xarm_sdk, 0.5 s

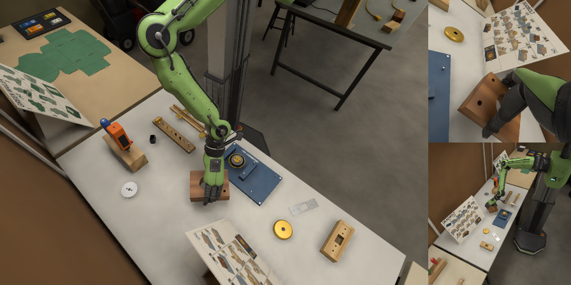R 184 -559 88, -17 -12 -98, 64 -77 -2, 96, tips 18 -13 123, 22 100 125, 3 99 125, -13 115 119. Base. Camera 355 -794 806, -31 45 -84, 82 58 1
arm.set_servo_cartesian([184.2, -558.8, 88.4, -178.7, 12.0, 40.0])
arm.set_gripper_position(850)
arm.move_thumb(18.5, -13.1, 122.9)
arm.move_index(21.7, 100.3, 124.6)
arm.move_middle(3.3, 99.1, 125.2)
arm.move_ring(-13.1, 115.1, 118.9)
base.move(0.0, 0.0, 0.0)

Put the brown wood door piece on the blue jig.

arm.set_servo_cartesian([193.9, -491.4, 109.9, -179.7, 12.3, 30.0])
arm.set_gripper_position(734)
arm.move_thumb(17.9, 14.9, 127.8)
arm.move_index(21.9, 87.9, 126.6)
arm.move_middle(3.0, 84.0, 124.9)
